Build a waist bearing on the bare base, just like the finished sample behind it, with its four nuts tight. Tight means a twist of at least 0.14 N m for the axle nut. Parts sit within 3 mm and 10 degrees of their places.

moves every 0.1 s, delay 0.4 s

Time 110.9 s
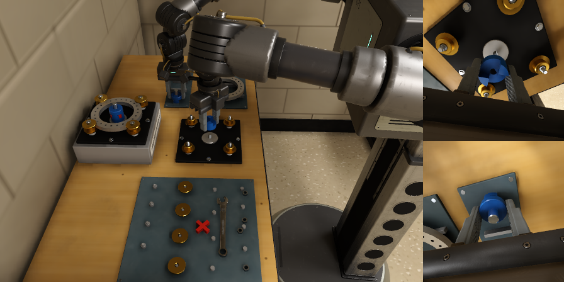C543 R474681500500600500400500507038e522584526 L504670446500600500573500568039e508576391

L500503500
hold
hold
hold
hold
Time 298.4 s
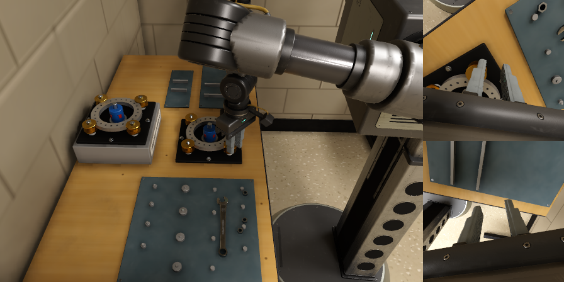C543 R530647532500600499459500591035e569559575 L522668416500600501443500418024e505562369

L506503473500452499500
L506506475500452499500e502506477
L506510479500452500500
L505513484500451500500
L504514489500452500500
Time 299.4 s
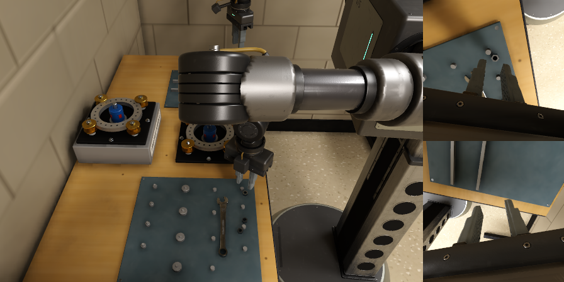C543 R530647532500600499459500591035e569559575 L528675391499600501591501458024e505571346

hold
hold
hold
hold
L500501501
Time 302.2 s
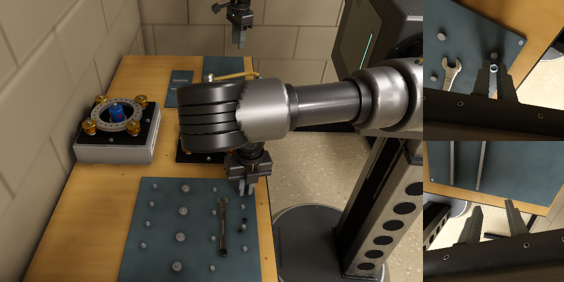C543 R530647532500600499459500591035e569559575 L528680391500600500597500522012e505576345

L472489525500485500500
L470489527500485500500
L469489529500485500500e498491523
L469492530500485500500
L468494531500485501500
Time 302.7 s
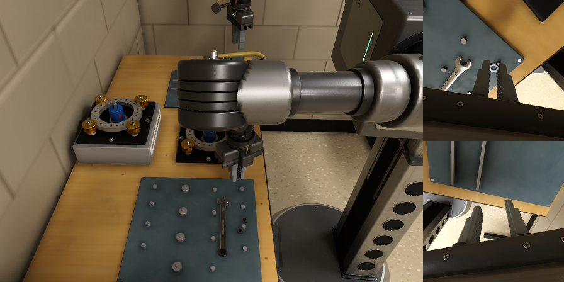C543 R530647532500600500459500591035e569559575 L519672400500600500588500548012e505569351

L470497530501485501500
L472497529501486501500
L475499526500485500500
L477499523500485500500
L481499520500485501500e502502522
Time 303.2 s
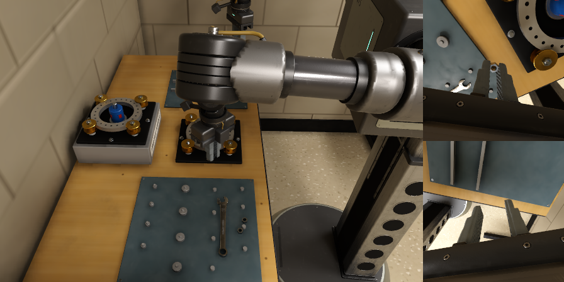C543 R530647532500600500459500591035e568559575 L503668415500600500572500570012e504568364

L483500518500485501500
L487503513500486500500
L491506509501486500500
L496506504
L498503501500497501500
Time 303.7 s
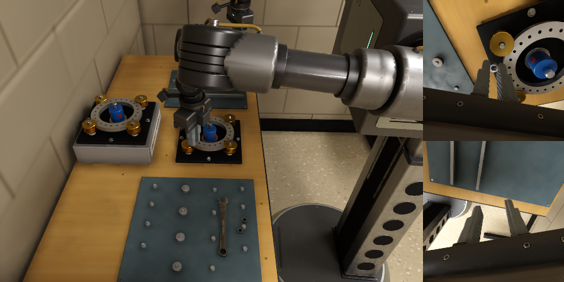C543 R530647532500600500459500591035e569560575 L491667428500600500550500586012e505570376

hold
hold
hold
hold
hold
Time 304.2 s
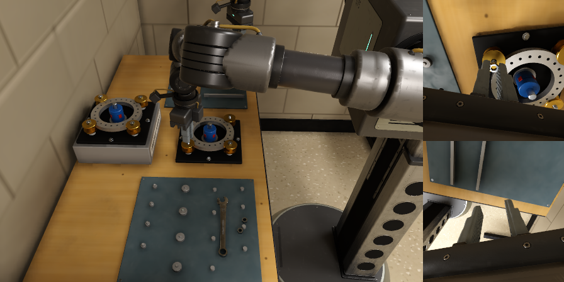C543 R530647532500600500459500591035e569560575 L488669431499600500536500593012e505573379

L501500499
L501501500
L501501500
L501502500
L501502500
L501502500
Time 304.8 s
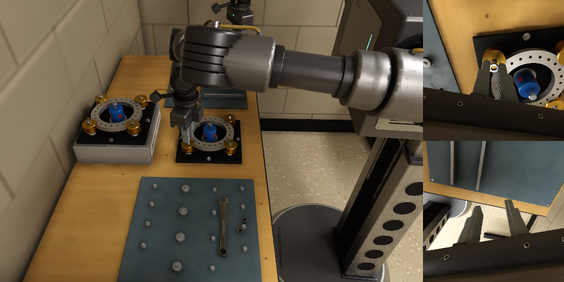C543 R530647532500600499459500591035e569560575 L488669431499600500536500593012e505573378

L501503500
L500503499
L500503499
L500503500
hold
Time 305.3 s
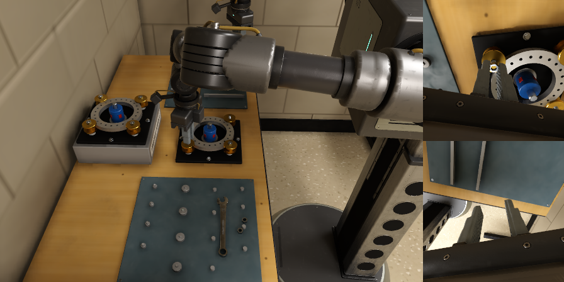C543 R530647532500600499459500591035e569560575 L489671431499600500536500593012e505574379

L500502500
hold
L500502500
hold
L500500500
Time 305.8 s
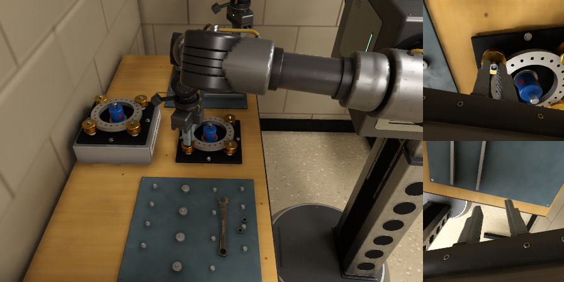C543 R530647532500600499459500591035e569560575 L488672431499600500536500593012e505575379

hold
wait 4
L500500500500504500500
L500501499500522500500
L500502499500540500500
L500502499500549500500
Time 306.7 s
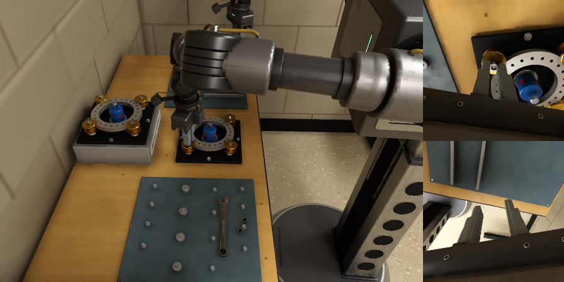C543 R530647532500600499459500591035e569560575 L488672431499600500536500593012e505575379

L500503499499551500500
L499503499499551500500
L499502499499552500500
L499502499499551500500
L499503499500551500500
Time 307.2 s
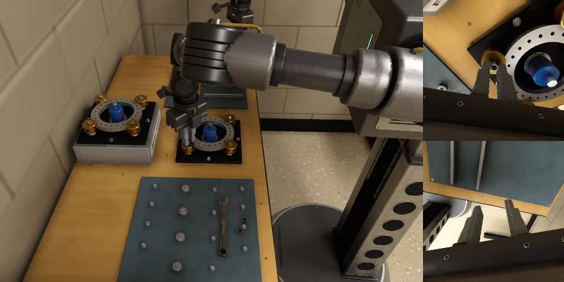C543 R530647532500600500459500591035e569560575 L488672431499600501585500552012e505571380

L499503499500551500500
L499502500499551501500
L499502500499551501500
L499503500500551500500
L499503500500552500500
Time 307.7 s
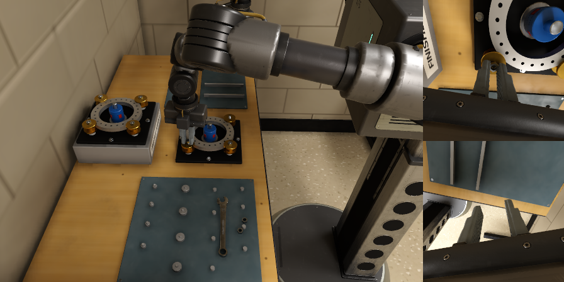C543 R530647532500600499459500591035e569560575 L488672431500600501593500464012e506566383

L499502500500551501500
L500502500499551501500
L500503500499552501500
L500503500500551500500
L500502500500551500500
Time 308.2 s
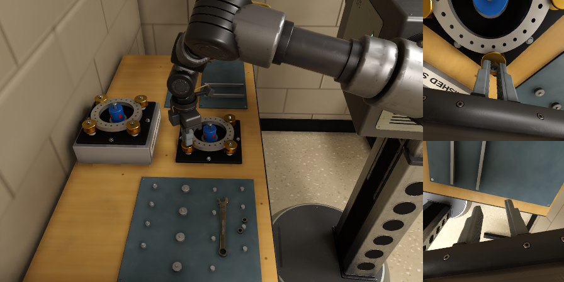C543 R530647532500600499459500591035e569560575 L487672431500600501528501404012e508561387

L500502501499551500500
L500503501499551500500
L501503500500551501500
L501502500500552501500
L501502500500551500500
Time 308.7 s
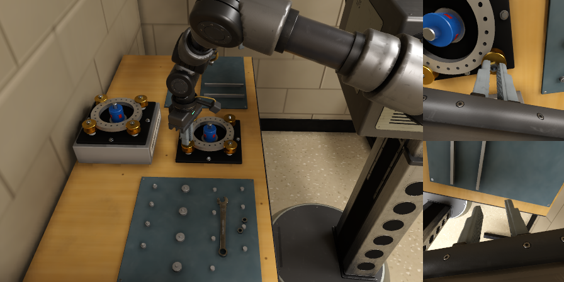C543 R530647532500600500459500591035e569560575 L488672432500600500441500419012e511557393

L501503500500551500500
L501503500500551500500
L501502499500552500500
L501502500499551500500
L501503499499551500500
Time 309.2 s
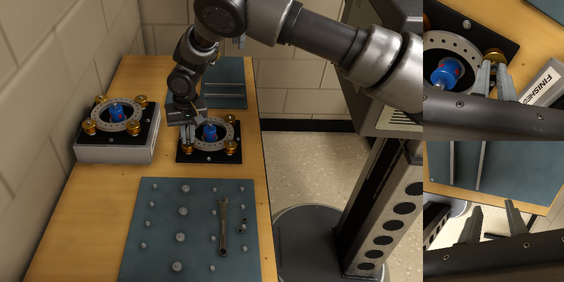C543 R530647532500600499459500591035e569560575 L488672432499600500400499497012e513555395

L501503499500540500500
L500503500500520500500
hold
L500503500
hold
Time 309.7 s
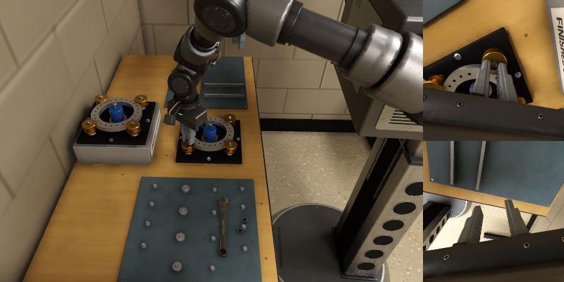C543 R530647532500600499459500591035e569560575 L488672432499600500434499575012e513555395

L500500500500500500500
hold
hold
hold
L499500500500500500514
L499500500500500500509
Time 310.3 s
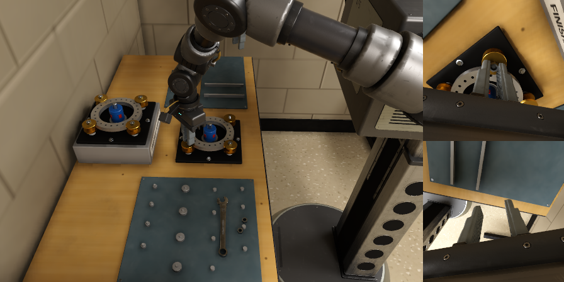C543 R530647532500600499459500591035e569560575 L488672432499600500437499578012e513555395

hold
hold
L501501500500499500500
L500501499500494500500e497504494
L499502498500486499500e493510487
L499502498501470499500e488520477
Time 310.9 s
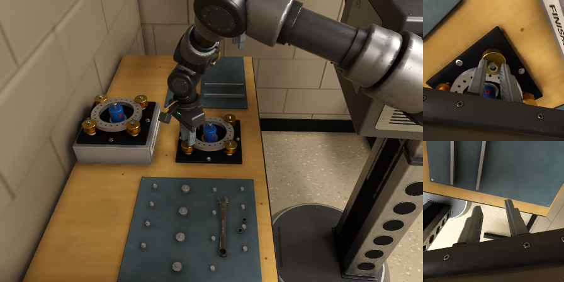C543 R530647532500600499459500591035e569560575 L488672432499600500437499578021e513555396

L500501499501456500500e485531469
L500500499500448500500e485537469
L499499499500446500500
L500500499500446500500
L501501500500446500500
